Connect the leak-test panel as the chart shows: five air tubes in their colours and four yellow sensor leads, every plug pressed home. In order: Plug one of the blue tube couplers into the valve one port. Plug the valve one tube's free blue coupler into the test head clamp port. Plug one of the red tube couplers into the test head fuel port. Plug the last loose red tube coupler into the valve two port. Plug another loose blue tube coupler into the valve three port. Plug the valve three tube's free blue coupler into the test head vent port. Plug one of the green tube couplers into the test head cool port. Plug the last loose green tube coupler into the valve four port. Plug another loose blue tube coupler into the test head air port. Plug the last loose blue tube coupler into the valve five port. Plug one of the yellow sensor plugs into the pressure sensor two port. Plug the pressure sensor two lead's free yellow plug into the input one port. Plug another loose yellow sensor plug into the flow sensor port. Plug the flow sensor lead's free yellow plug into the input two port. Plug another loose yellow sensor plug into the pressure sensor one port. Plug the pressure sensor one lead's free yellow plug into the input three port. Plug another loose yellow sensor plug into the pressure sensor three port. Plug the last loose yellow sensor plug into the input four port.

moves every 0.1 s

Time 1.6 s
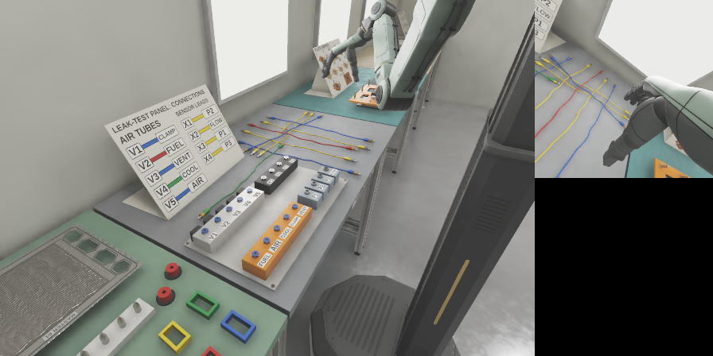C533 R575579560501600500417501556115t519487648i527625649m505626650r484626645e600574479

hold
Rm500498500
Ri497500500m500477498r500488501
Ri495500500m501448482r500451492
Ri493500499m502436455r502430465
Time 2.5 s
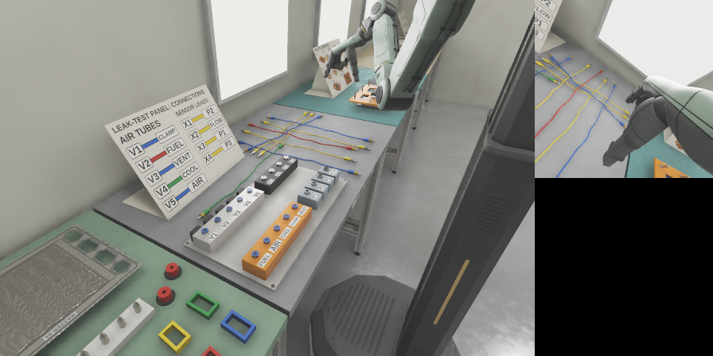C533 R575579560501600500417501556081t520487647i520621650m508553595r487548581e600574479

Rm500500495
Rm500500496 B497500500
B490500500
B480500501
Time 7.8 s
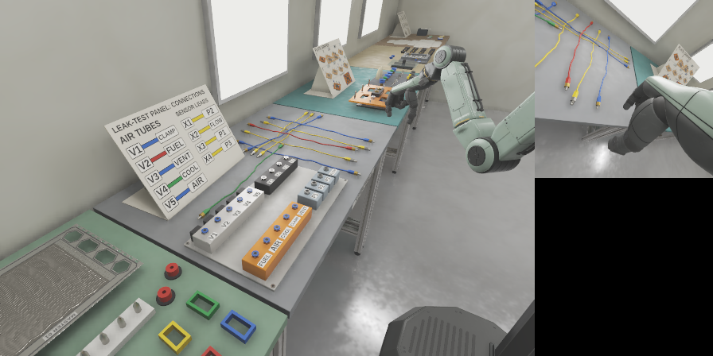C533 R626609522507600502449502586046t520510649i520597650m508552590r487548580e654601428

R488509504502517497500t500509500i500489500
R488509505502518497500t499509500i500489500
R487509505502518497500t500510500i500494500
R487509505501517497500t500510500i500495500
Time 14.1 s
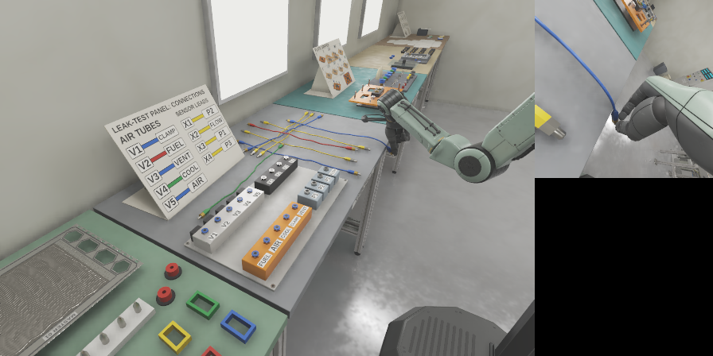C533 R629643516521597484553502585000t519544648i522567649m508552582r487549574e643602421

R499485500502500502500t500490500i498510500m500500505r500499504
R501479498504500504500t501490500i499510500m500500503
R502483497504500503500t500494500m500500502r500500502
Rt500498500m500500502
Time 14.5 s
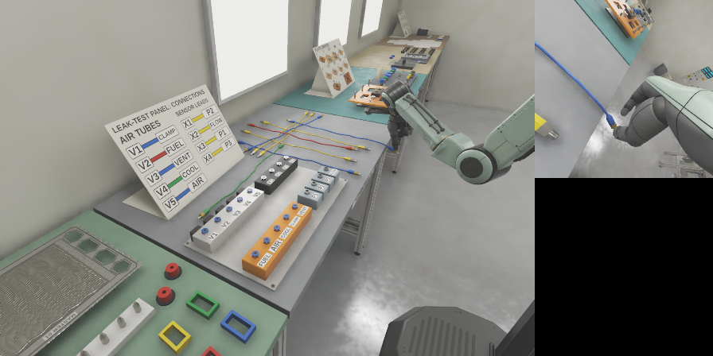C533 R629635516517598489553500585016t520531649i520580650m508552588r487548579e644603420

R500499500
hold
hold
hold
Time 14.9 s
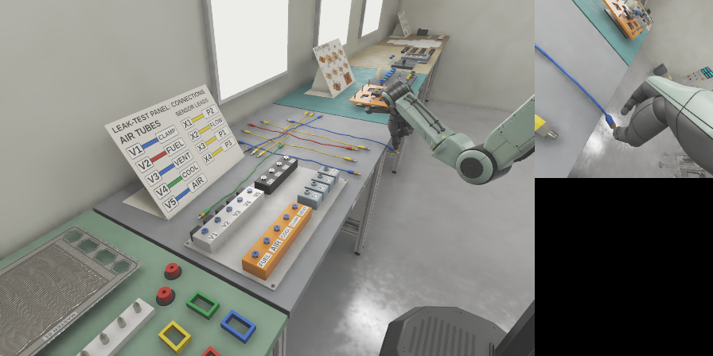C533 R629635516517598489553500585017t519531648i520581650m508552590r487549580e644603420

hold
hold
hold
R493505503497506499500
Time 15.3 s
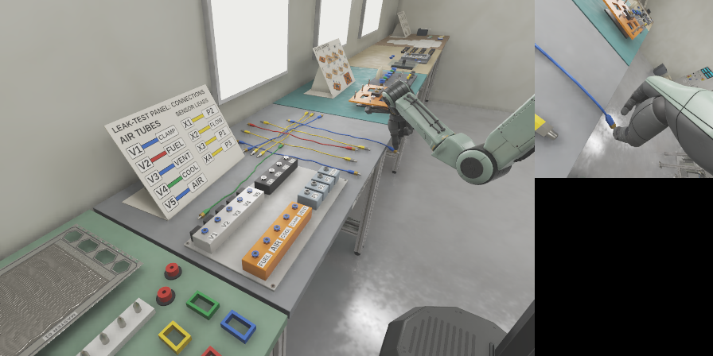C533 R629635516517598488554500584017t519531648i520581650m508552590r487549580e644603420

R487510506495510497500
R489512505497507497500
R496513501498504499500
R500507499
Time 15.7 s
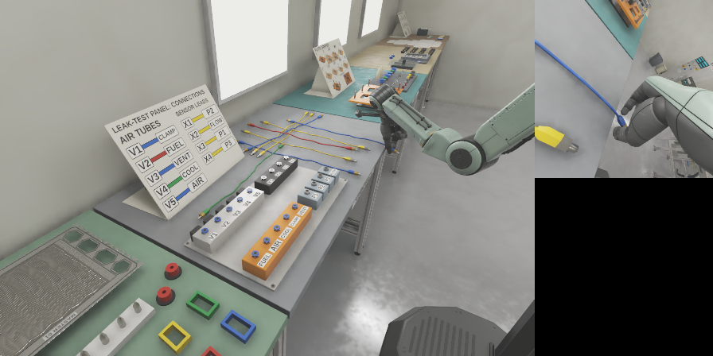C533 R625640517519596481562503578017t519531648i520581650m508552590r487549580e639599426

hold
R501500499
Rt500504500i500497500
Rt500505500i500496500
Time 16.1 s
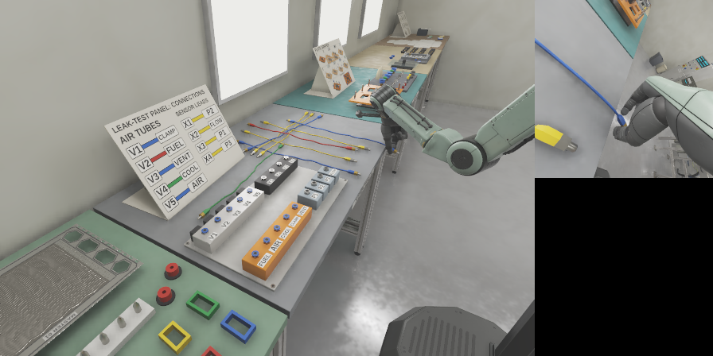C533 R626640517519597482562503578014t519533649i520580650m508552590r487549580e639600426

Rt500505500i500496500
Rt500504500i500496500
Rt500504500i501496500
Ri501496500
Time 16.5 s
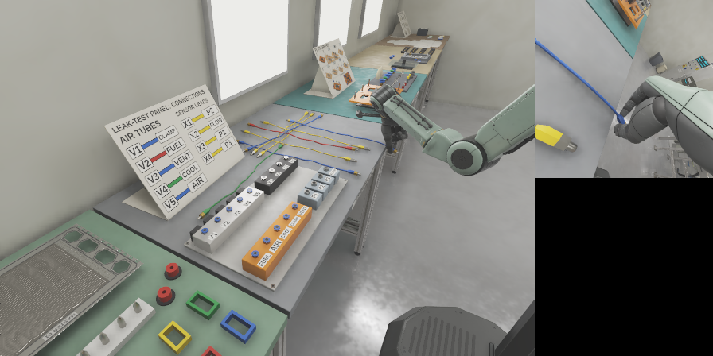C533 R626640517518597482562503578006t520538649i521575650m508552590r487549580e639600426

Rt500504500i501496500
Rt500504500i500496500
Rt500504500i500496500
Rt500501500i500499500
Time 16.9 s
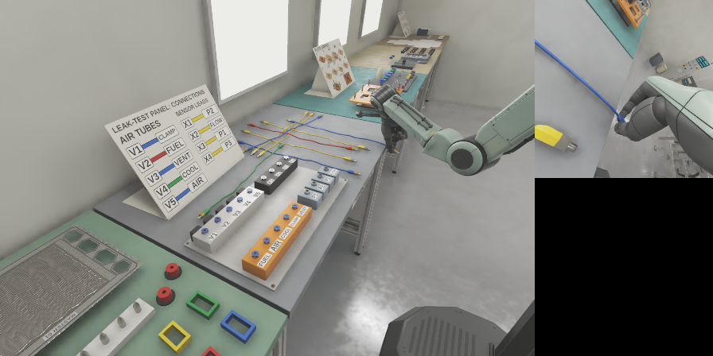C533 R626640517518597482562503578002t520541649i521572651m508552590r487549580e639600426

Rt500504498i500495498m500500498r500500498
Rt500505498i501495498m500499496r500500496
Rt500507498i501494498
Rm500500496r500500496
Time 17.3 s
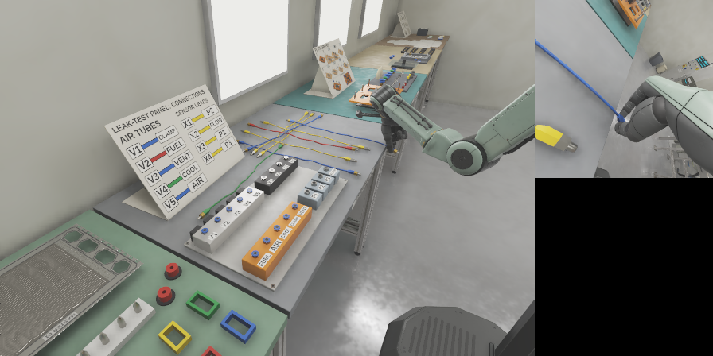C533 R626640517519597482562503578001t520541648i522571650m508552587r487549576e639600426

Rm500500496r500500497
Rm500500496r500500497
Rm500500496r500501497
hold
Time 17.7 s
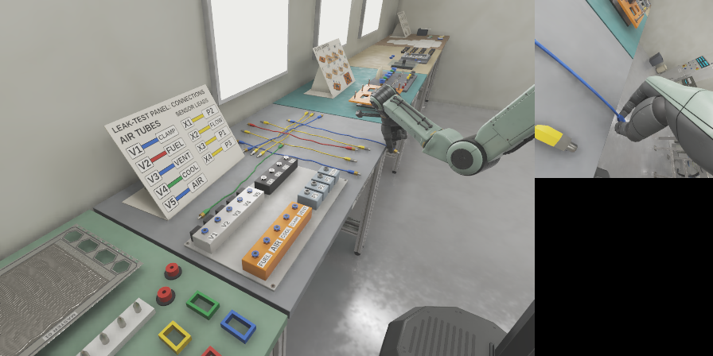C533 R626640517519597482562503578001t520541648i522571650m508552581r487549572e639600426

hold
Rm500501498r500501499
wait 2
R504502498
R507505496
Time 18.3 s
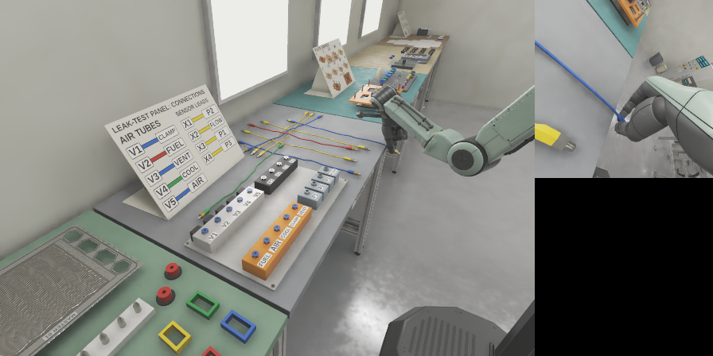C533 R627641516519597482562503578001t520541648i522571650m508553579r487551571e640600426

R507508495
R505509497500500499500t500505499i500496499
R503507498t500501500i500499500
Rt500499500i500501500
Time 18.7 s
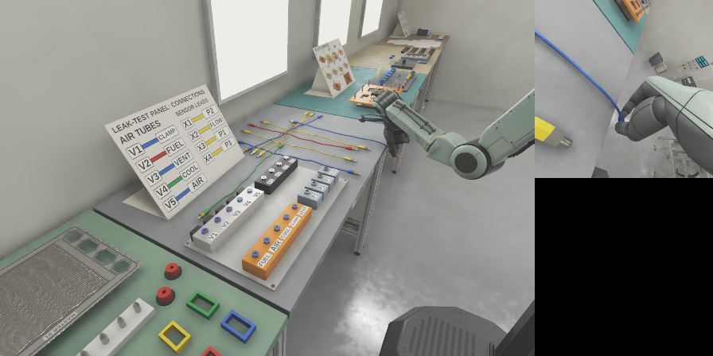C533 R629644515519596481562503578001t520542648i521571650m508553579r487551571e641601424

hold
Rt500498500i500501500
Ri500502500
Rt500497500i499503500
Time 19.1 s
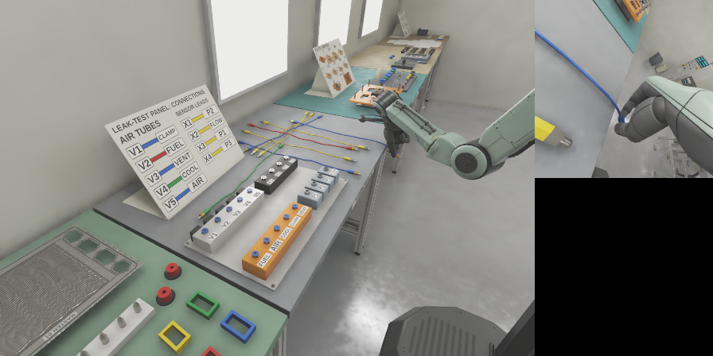C533 R629644515519596482562502578004t519540649i521572650m508553579r487551571e641601424

Rt500493500i499507500m500500502r500499503
Rt500492500i499508500m500501504r500498506
Rm500500505r500499506
Rm499501505r500499505
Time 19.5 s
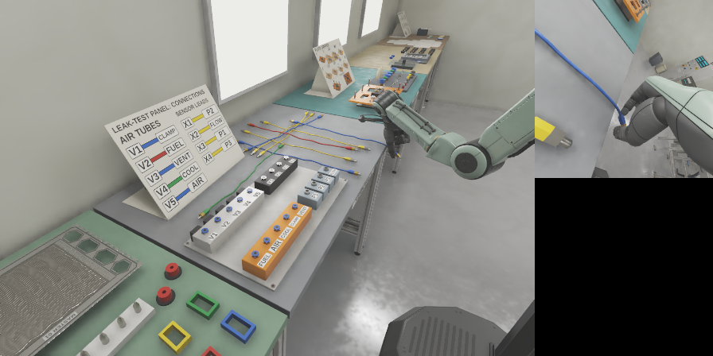C533 R629644515519596482562502578016t519532649i520580650m508553583r487549577e641601424

Rm499500503r500500503
Rm500500503
Rr500500501
R500499500m500500502
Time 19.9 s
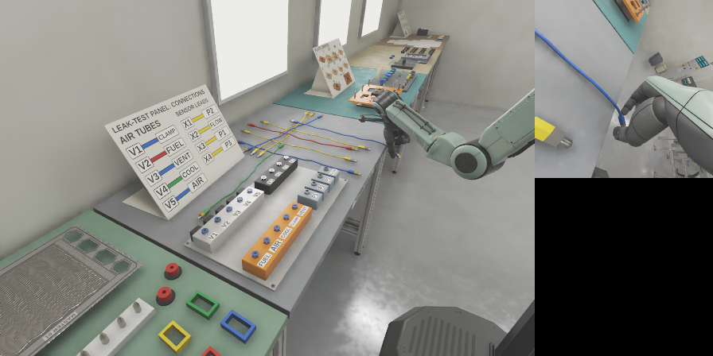C533 R628644515519596482562502578017t519531649i520581650m508553587r487549579e641601424

R499494501m500500502r500500501
R498488501501499501500
R500480499503494502500m500500502
R502477496505489503500m500499502
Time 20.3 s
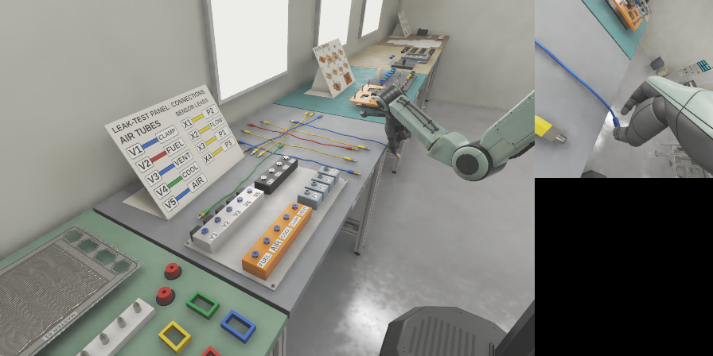C533 R628637515518597486557501582017t519531649i520581650m508553589r487549580e642602422

R502484497
R501495499501498501500
hold
hold
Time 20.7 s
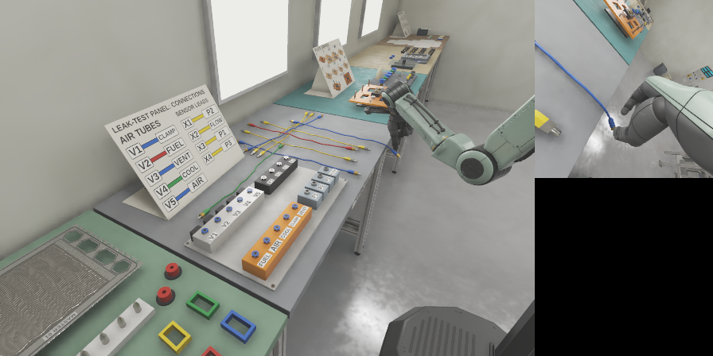C533 R628635515517598489553500584017t519531649i520581650m508552590r487549580e644603420

hold
hold
hold
hold
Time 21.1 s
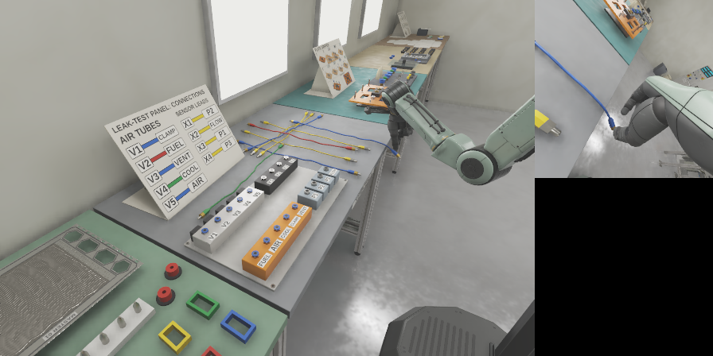C533 R628635515517598489554500584017t519531649i520581650m508552590r487549580e644603420

R500500500
hold
hold
R502500501497498503500
R504500503494496507500
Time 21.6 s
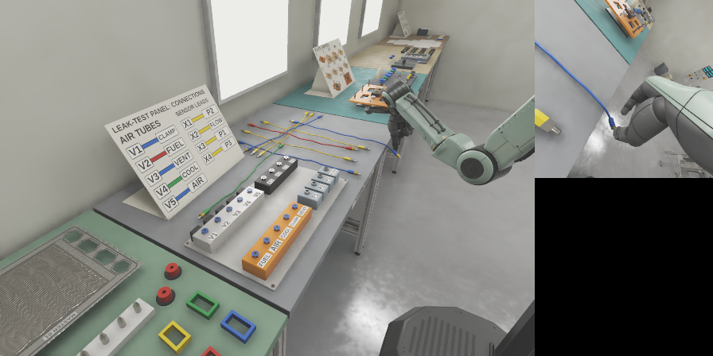C533 R629635515516598487553503585017t519531649i520581650m508552590r487549580e644603420

R506500505492495510500
R508501506490495510500
R508501506489494510500
R507501505490494510500
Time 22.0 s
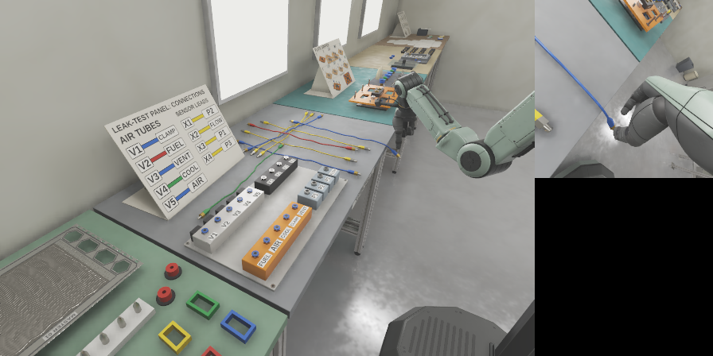C533 R631635517502597474543523587017t519531649i520581650m508552590r487549580e647601426

R507501505490494510500
R506503504489493509500
R500508502491494507500
R495514498494497505500
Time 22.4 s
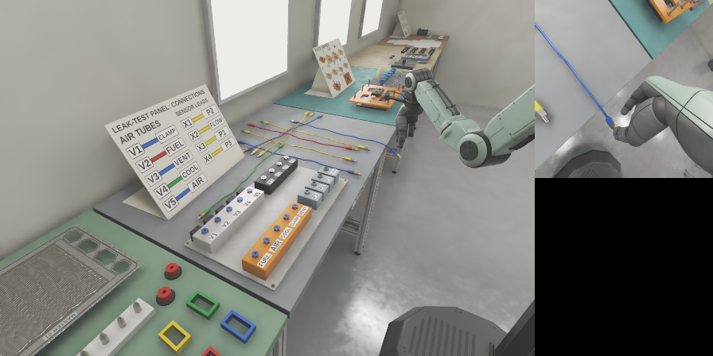C533 R633637518493591459531541586017t519531649i520581650m508552590r487549580e650598433

R493516496
R493514495500499501500
R496510496
R498506498
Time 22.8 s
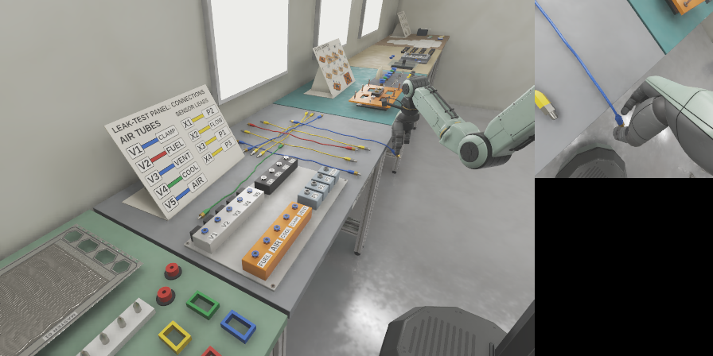C533 R630643516491590457528544586017t519531649i520581650m508552590r487549580e650599431

R499503499
hold
hold
Rt500501500
Rt500505500i500496500
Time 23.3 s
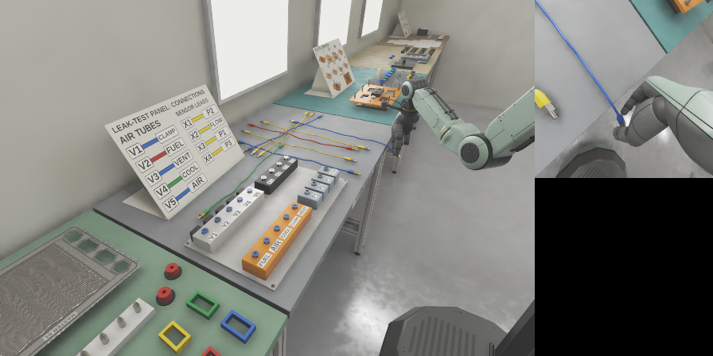C533 R630644516491590457528543586016t519532649i520581650m508552590r487549580e650599431

hold
Rt500504500i500496500
Rt500504500i500496500
Ri500496500
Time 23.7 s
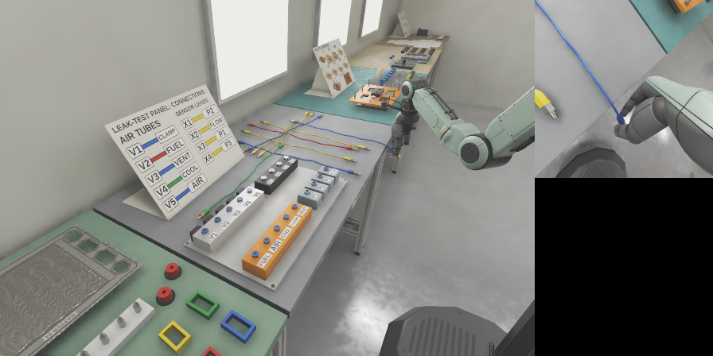C533 R630644516491590457528543586008t519537649i521576650m508552590r487549580e650599431

Rt500504500i500496500
Rt500504500i501496500
Rt500504500i501496500
Rt500504500i501496500
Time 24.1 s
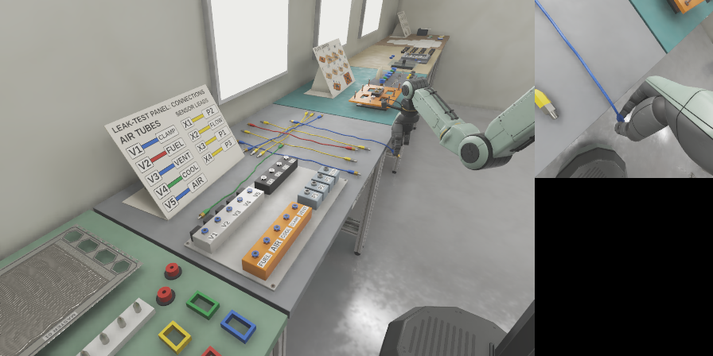C533 R630644516491590457528543586002t520541649i522572650m508552590r487549580e650599431

Rt500499500i500499500
Rt501509497i501491497m500500498r500500498
Rt502519493i503481493m500499496r500500496
Rt503527489i504475489
